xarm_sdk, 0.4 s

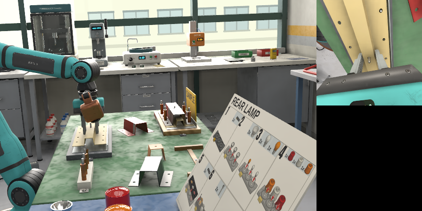R 351 -24 49, 1 -1 -100, 96 29 0, 34. Camera 869 -1365 442, -18 96 -21, 98 18 -4
arm.set_servo_cartesian([350.8, -24.2, 48.9, 179.8, 0.6, 106.9])
arm.set_gripper_position(266)

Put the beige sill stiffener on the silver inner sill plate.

arm.set_servo_cartesian([350.3, -24.2, 46.5, 179.8, 0.5, 106.9])
arm.set_gripper_position(11)
